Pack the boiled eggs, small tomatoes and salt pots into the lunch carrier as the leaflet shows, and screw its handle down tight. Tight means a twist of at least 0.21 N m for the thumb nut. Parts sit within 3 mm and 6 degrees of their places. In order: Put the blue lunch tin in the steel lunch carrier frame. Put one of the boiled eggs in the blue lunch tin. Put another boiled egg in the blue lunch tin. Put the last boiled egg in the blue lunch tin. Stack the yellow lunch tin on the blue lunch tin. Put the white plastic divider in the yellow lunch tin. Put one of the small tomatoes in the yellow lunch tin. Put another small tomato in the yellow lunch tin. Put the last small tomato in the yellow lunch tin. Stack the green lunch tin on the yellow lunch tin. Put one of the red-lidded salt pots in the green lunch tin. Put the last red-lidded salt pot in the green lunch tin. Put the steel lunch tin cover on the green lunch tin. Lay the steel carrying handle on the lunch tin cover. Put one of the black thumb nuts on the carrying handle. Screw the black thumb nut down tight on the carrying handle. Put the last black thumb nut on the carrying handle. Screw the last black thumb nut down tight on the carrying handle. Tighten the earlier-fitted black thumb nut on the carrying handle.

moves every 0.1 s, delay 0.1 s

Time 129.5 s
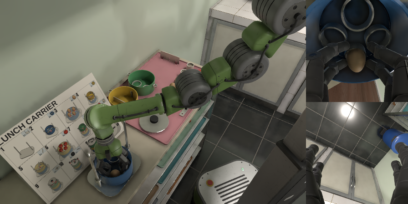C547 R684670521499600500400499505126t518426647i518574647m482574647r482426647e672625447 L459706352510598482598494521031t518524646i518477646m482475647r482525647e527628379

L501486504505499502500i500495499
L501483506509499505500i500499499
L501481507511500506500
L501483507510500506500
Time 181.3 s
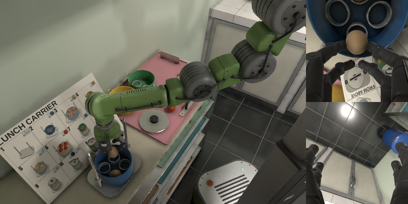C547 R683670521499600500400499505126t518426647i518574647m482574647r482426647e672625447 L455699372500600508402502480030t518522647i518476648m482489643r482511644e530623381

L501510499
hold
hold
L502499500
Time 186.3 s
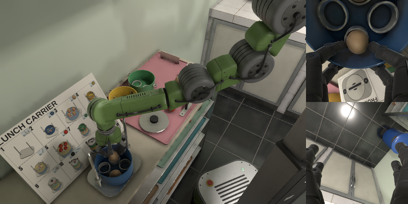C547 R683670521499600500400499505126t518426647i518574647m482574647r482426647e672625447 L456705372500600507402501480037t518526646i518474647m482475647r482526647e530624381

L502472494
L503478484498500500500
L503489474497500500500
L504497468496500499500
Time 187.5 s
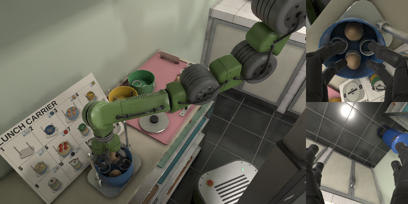C547 R683670521499600500400499505126t518426647i518574647m482574647r482426647e672625447 L457694354500600500402500479036t518526646i518474647m482474647r482526647e530621376

L508503495493493501500i500504499m500504499r500496499
L508506496494494501500t500499500i500502500m500502500r500497500
L505507497497497500500t500499500i500502500m500502500r500498500
L503509499t500500501i500498501m500498501r500502501
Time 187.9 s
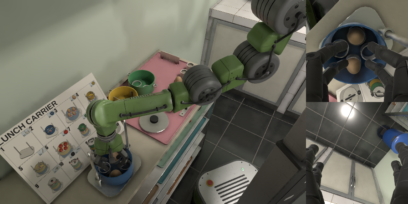C547 R683670521499600500400499505126t518426647i518574647m482574647r482426647e672625447 L459696353500600493404498473032t518525646i518477646m482477646r482523646e533623377

L501508499
L500505499
Li500499500
hold
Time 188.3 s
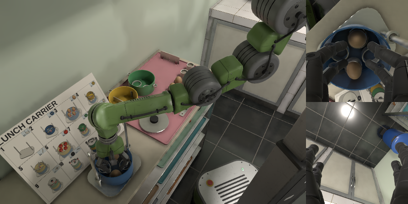C547 R683670521499600500400499505126t518426647i518574647m482574647r482426647e672625447 L460699353500600492404498472034t518525647i518475647m482475647r482524647e533624377

hold
hold
L500497504504502500500
L498496509508504500500
L497498512511505501500
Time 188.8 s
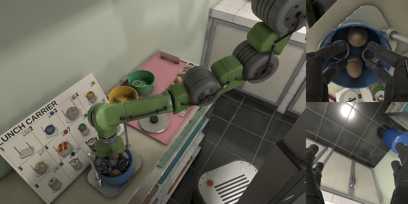C547 R683670521499600500400499505126t518426647i518574647m482574647r482426647e672625447 L459699354500600496404499474034t518525647i518475647m482475647r482524647e533624377

L498502514512504502500
L499503514512503502500
L499504513511502501500
L499506509508501501500
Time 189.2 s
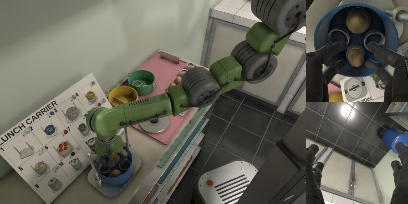C547 R683670521499600500400499505126t518426647i518574647m482574647r482426647e672625447 L458700360498599512402501479034t518525647i518475647m482475647r482524647e532624375

L500509505
L501510502
L501511501501500500500
L501508500
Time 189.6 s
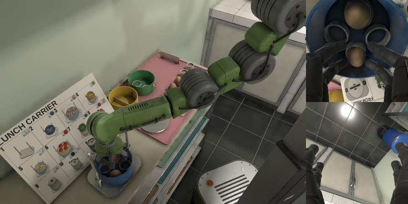C547 R683670521499600500400499505126t518426647i518574647m482574647r482426647e672625447 L458704363498599517402502480034t518525647i518475647m482475647r482524647e530624375

L502506499
hold
hold
hold
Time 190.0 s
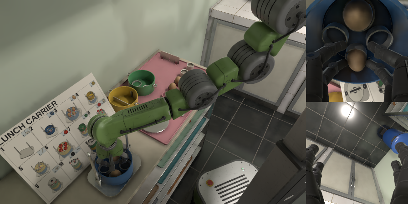C547 R683670521499600500400499505126t518426647i518574647m482574647r482426647e672625447 L458706363498598518402502480034t518525647i518475647m482475647r482525647e530625374

L500500500
L499500500t500497500i500503500m500503500r500496500
Lt500495500i500505500m500505500r500494500
Lt500495500i500505500m500501500
Lt500495500i500505500r500499499
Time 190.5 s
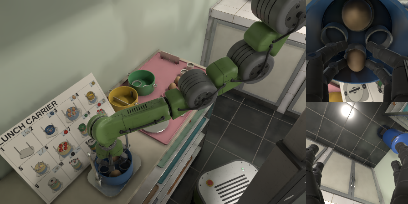C547 R683670521499600500400499505126t518426647i518574647m482574647r482426647e672625447 L457706363498598518402502480027t518521647i518478647m482475647r482523647e529625374

Lt500495500i500505500r500500499
Lt500499500i500501500m500503499r500497499
Lt500495498i500509497m500512497r500487497
Lt500487494i500520491m500524491r500475491
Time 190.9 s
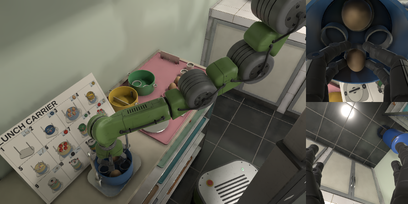C547 R683670521499600500400499505126t518426647i518574647m482574647r482426647e672625447 L457706363498598518402502480019t518517647i518482647m482475647r482522647e529625374

Lt500479490i500530484m500536484r500464483
Lt500483491i500525486m500537482r500464481
Lt500490494i500515491m500534484r500466483
Lt500492496i500512494m500532486r500469485
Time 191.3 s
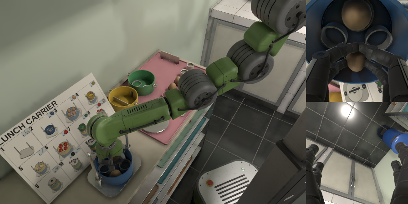C547 R683670521499600500400499505126t518426647i518574647m482574647r482426647e672625447 L457706363498598518402502480000t518507642i518497640m482477646r482520647e529625374

Lt500493496i500510494m500530487r500470486
Lt500493497i500510495m500529488r500471487
Li500509495m500528488r500472487
Lt500494497m500528489
Li500509496r500472488
Li500508496m500527489r500473488
Lt500494497
Li500508496
Lm500526489r500474488
Lm500526490r500474489
Lt500495497i500507496
hold
hold
Lt500494497i500508496m500527489r500473488
Lt500493497i500510495m500529488r500471487
Lt500492497
hold
hold
Lt500493496i500509495m500528488r500472487
Lt500494497i500508496m500527489r500473488
Lt500495497i500507496m500526490r500474489
hold
Lm500525490
Li500507497
Li500508496m500526489
Lt500494497m500527489r500473488
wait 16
L501497500
L502496500
L502496500499502503500
L502498500499503506500
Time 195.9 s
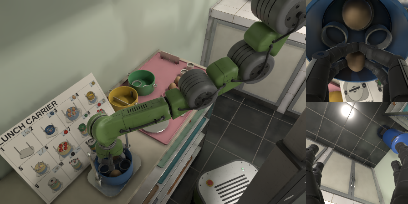C547 R683670521499600500400499505126t518426647i518574647m482574647r482426647e672625447 L457706363498598518402501480000t518508642i518496641m482476646r482520647e530625374

L503499501499504507500
L503499500499504506500
L502500499499503505500e508501502
hold
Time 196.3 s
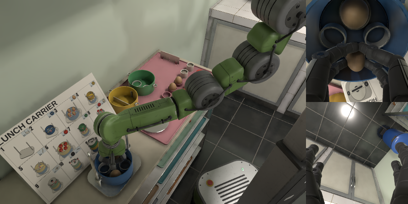C547 R683670521499600500400499505126t518426647i518574647m482574647r482426647e672625447 L458705363490598516401492485000t518508642i518496641m482476646r482520647e535627376

L501501499
hold
hold
hold
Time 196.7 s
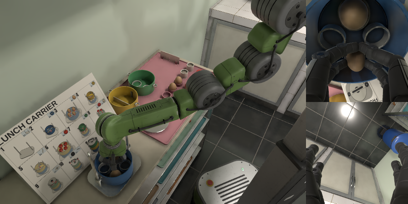C547 R683670521499600500400499505126t518426647i518574647m482574647r482426647e672625447 L457706363489598516401491486000t518508642i518496641m482476646r482520647e536627376

L501500500
hold
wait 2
L501500499
hold
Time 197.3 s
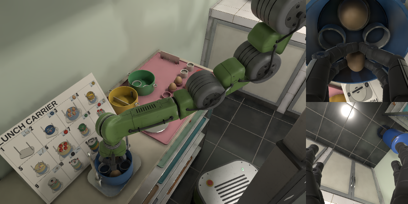C547 R683670521499600500400499505126t518426647i518574647m482574647r482426647e672625447 L457706363489598516401491486000t518508642i518496641m482476646r482520647e536627376

hold
hold
hold
L501499500
hold
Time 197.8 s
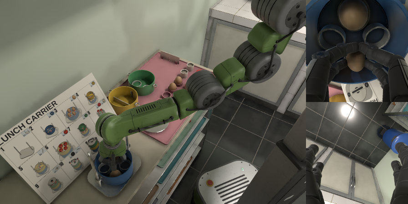C547 R683670521499600500400499505126t518426647i518574647m482574647r482426647e672625447 L457706363489598516401491486000t518508642i518496641m482476646r482520647e536627376

L501500500
hold
hold
L502499499
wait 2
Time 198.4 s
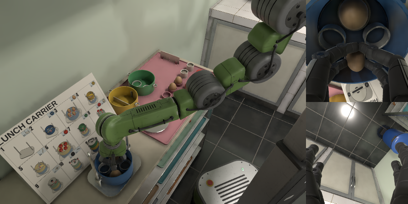C547 R683670521499600500400499505126t518426647i518574647m482574647r482426647e672625447 L458706363489598516401491486000t518508642i518496641m482476646r482520647e536627376

hold
hold
hold
L501500500
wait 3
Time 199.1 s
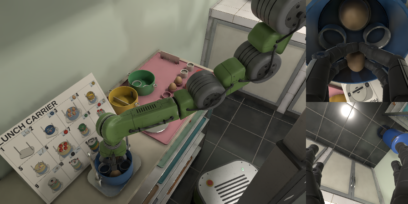C547 R683670521499600500400499505126t518426647i518574647m482574647r482426647e672625447 L458706363489598516401491486000t518508642i518496641m482476646r482520647e536627376

L501499499
hold
hold
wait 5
L500500500
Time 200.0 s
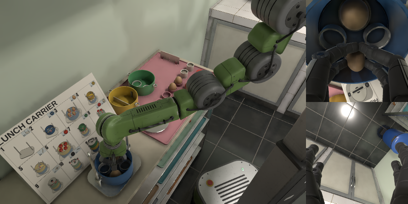C547 R683670521499600500400499505126t518426647i518574647m482574647r482426647e672625447 L458706363489598516401491486000t518508642i518496641m482476646r482520647e536627376

hold
hold
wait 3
L501500499
hold
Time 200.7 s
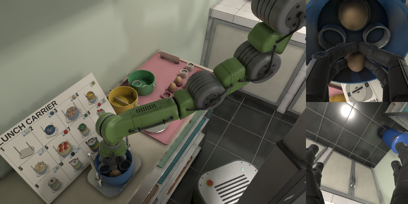C547 R683670521499600500400499505126t518426647i518574647m482574647r482426647e672625447 L458706363489598516401491486000t518508642i518496641m482476646r482520647e536627376

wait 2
Lt500496498i500505497m500524491r500476490
Lt500505501i500495502m500514496r500487495
Lt500514503i500483505m500503499r500500499
Lt500517504i500479506m500498500r500505500
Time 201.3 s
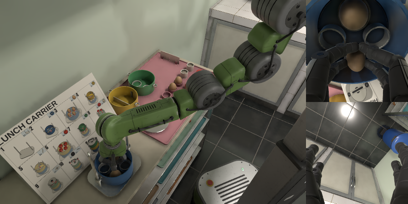C547 R683670521499600500400499505126t518426647i518574647m482574647r482426647e672625447 L458706363489598516401491486000t518510643i518495641m482476646r482521647e536627376

Lr500505500
hold
Li500495501
Li500494501m500499500r500500499
Lr500499500
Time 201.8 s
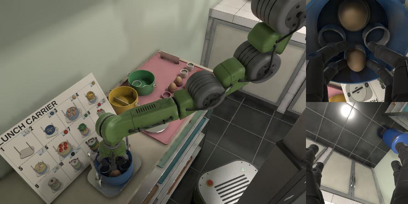C547 R683670521499600500400499505126t518426647i518574647m482574647r482426647e672625447 L457706363489598516401491486032t518526647i518478646m482474646r482526646e536627376

Li500493501
Li500493501m500501500
Li500492501
Li500492501
Li500492502
Li500491502
L501498499
L501494499i500491502
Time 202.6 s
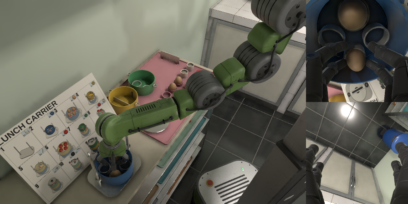C547 R683670521499600500400499505126t518426647i518574647m482574647r482426647e672625447 L457706363489598516401491486033t518526647i518476646m482474646r482525647e536627376

L501490499499499499500
L501485498496497496500i500503500
L501482498495496494500i500505499
L501482498494495493500i500506499
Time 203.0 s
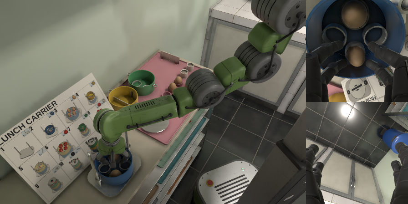C547 R683670521499600500400499505126t518426647i518574647m482574647r482426647e672625447 L458702362492599512402494484040t518526647i518470647m482474646r482525647e536626376

L500478499495496494500
L501471499
L500461499
L501455499
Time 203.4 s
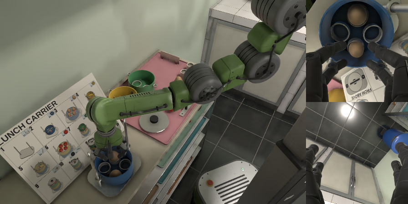C547 R683670521499600500400499505126t518426647i518574647m482574647r482426647e672625447 L458692362498600507402499479035t518526647i518474647m482474646r482525647e533622377

L500451500
L501452501
L500453500
L501454499
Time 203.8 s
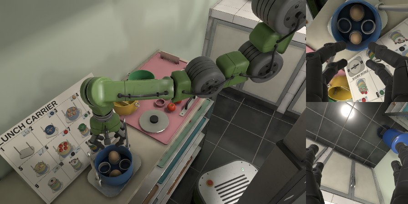C547 R683670521499600500400499505126t518426647i518574647m482574647r482426647e672625447 L458673362497600507402499479035t518526647i518474647m482474646r482525647e534616378

L501460497500498499500t500499500
L502472495500494499500
L502485495501489499500
L502495496501485500500e501497499
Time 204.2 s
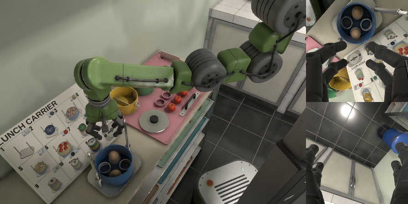C547 R683670521499600500400499505126t518426647i518574647m482574647r482426647e672625447 L458659361498600506403499474034t518525647i518474647m482474646r482525647e533609377

L502499497500487500500
L502500499500493500500
hold
hold
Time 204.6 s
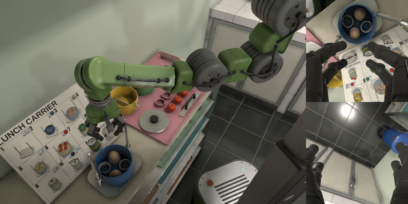C547 R683670521499600500400499505126t518426647i518574647m482574647r482426647e672625447 L458658360497600506408499460034t518525647i518474647m482474646r482525647e533608377

L501499499
L501499499500496500500
L502500499500489500500
L502501499500483500500
L502501498500481500500
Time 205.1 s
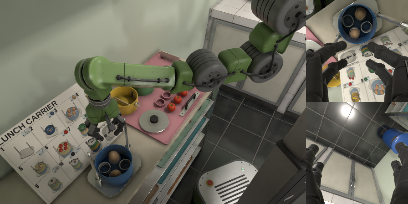C547 R683670521499600500400499505126t518426647i518574647m482574647r482426647e672625447 L458658360496600506411500454034t518525647i518474647m482474646r482525647e533609377

L502501498501481500500
L502501498501481501500
L502502498500481501500
L501502498500482500500
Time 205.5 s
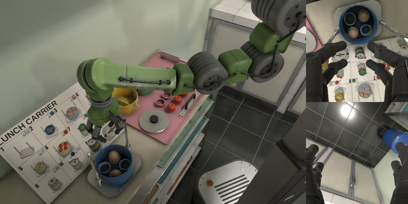C547 R683670521499600500400499505126t518426647i518574647m482574647r482426647e672625447 L458659360494600506427500431034t518525647i518474647m482474646r482525647e534612377

L501503498500482500500
L501503498500481500500
L502503498500481500500
L502503498500481501500
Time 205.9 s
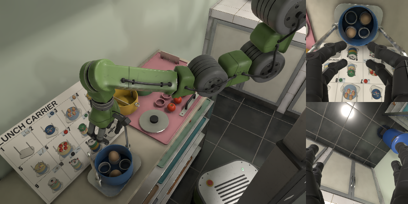C547 R683670521499600500400499505126t518426647i518574647m482574647r482426647e672625447 L458661359493600504448500414034t518525647i518474647m482474646r482525647e535614377

L502503498500482501500
L502504498501482500500
L501504498501481500500
L501505497500481500500
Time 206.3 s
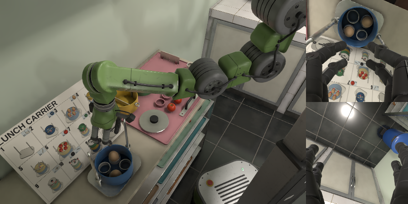C547 R683670521499600500400499505126t518426647i518574647m482574647r482426647e672625447 L459662359492600502473500404034t518525647i518474647m482474646r482525647e536617378

L502505497500481501500
L502505498500482501500
L502505498500482500500
L502505498500481500500
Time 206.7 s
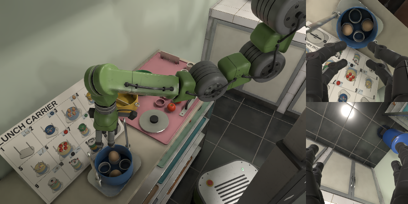C547 R683670521499600500400499505126t518426647i518574647m482574647r482426647e672625447 L459665358491600500500500400034t518525647i518474647m482474646r482525647e537620378

L502506497500481500500
L501506498500481501500
L501506498500482501500
L501506498500482500500
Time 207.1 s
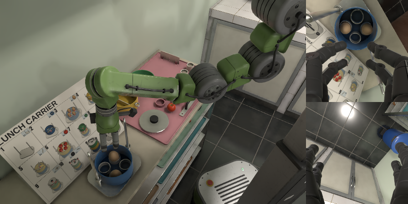C547 R683670521499600500400499505126t518426647i518574647m482574647r482426647e672625447 L459667357491600497527500404034t518525647i518474647m482474646r482525647e537622378

L501506497500481500500
L500505497500481501500
L501506497500482501500
L501506497500482500500
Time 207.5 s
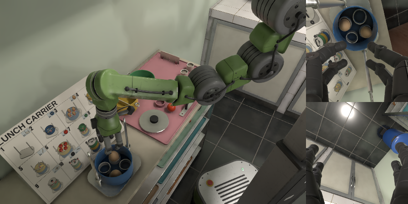C547 R683670521499600500400499505126t518426647i518574647m482574647r482426647e672625447 L459670356492600495552500415034t518525647i518474647m482474646r482525647e536625378

L501507498500481500500
L501506498500481500500
L501506498500481501500
L502506498500481501500
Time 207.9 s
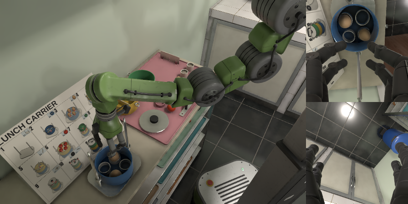C547 R683670521499600500400499505126t518426647i518574647m482574647r482426647e672625447 L459673355493600493573500432034t518525647i518474647m482474646r482525647e536626378

L502506498500482500500
L502505498500482500500
L501506498500481500500
L501506498500481501500
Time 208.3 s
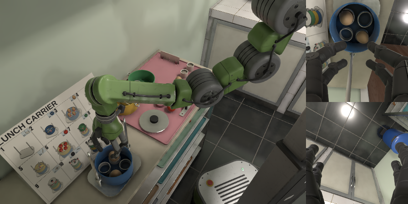C547 R683670521499600500400499505126t518426647i518574647m482574647r482426647e672625447 L459676355495599491588500453034t518525647i518474647m482474646r482525647e535628379

L501506498500482501500
L501506498500482500500
L502506498500481500500
L502506498500481500500
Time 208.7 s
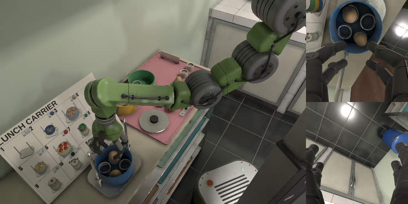C547 R683670521499600500400499505126t518426647i518574647m482574647r482426647e672625447 L459679354497599490598500479034t518525647i518474647m482474646r482525647e534629378

L501506498499482500500
L501507498499482500500
L501510498500483501500
L501514498500486501500
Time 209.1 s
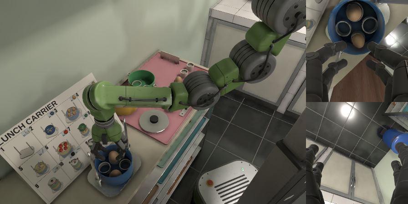C547 R683670521499600500400499505126t518426647i518574647m482574647r482426647e672625447 L459682353501599489600500506034t518525647i518474647m482474646r482525647e533630378

L501522497500491500500
L501531496500496500500
L502534497
L501528498
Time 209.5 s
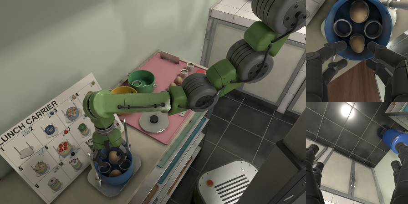C547 R683670521499600500400499505126t518426647i518574647m482574647r482426647e672625447 L459691352503599489598500520034t518525647i518474647m482474646r482525647e532632378

L501517499500500501500
L501507499
hold
hold
